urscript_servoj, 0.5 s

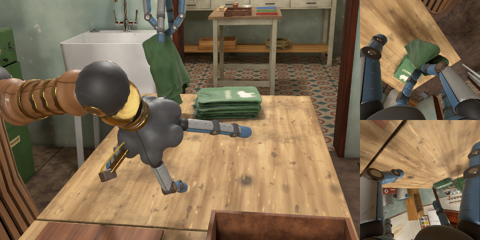R joints 25 6 16 100 49 -110 -112, 562 -371 131, 35 66 -67, -9 73 67, 119, tips 0 -69 179, 145 0 159, 0 69 179, -146 0 157. L joints 61 70 -98 130 68 -96 65, 508 216 283, 2 0 -100, -100 8 -2, 0, tips 0 14 178, 116 0 177, 3 -5 174, -116 0 177. Torso joints 514. Camera 610 -1205 500, -5 94 -34, 100 4 -3
servoj([0.4393, 0.1027, 0.2752, 1.7424, 0.8501, -1.9221, -1.9556]) # right
rq_move(99) # right
set_thumb([0.000, -0.069, 0.179]) # right
set_index([0.145, 0.000, 0.159]) # right
set_middle([0.000, 0.069, 0.179]) # right
set_ring([-0.146, 0.000, 0.157]) # right
servoj([1.0662, 1.2282, -1.7191, 2.2755, 1.1955, -1.6740, 1.1325]) # left
rq_move(255) # left
set_thumb([0.000, 0.014, 0.178]) # left
set_index([0.116, 0.000, 0.177]) # left
set_middle([0.003, -0.005, 0.174]) # left
set_ring([-0.116, 0.000, 0.177]) # left
set_torso([0.514])

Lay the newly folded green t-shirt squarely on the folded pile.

servoj([0.4390, 0.1029, 0.2750, 1.7430, 0.8494, -1.9223, -1.9547]) # right
set_thumb([0.000, -0.070, 0.179]) # right
set_index([0.146, 0.000, 0.157]) # right
set_middle([0.000, 0.070, 0.179]) # right
set_ring([-0.146, 0.000, 0.158]) # right
servoj([1.1588, 1.2278, -1.7282, 2.2739, 1.2044, -1.6691, 1.1231]) # left
set_thumb([0.000, -0.010, 0.162]) # left
set_index([0.115, 0.000, 0.177]) # left
set_middle([0.000, 0.021, 0.153]) # left
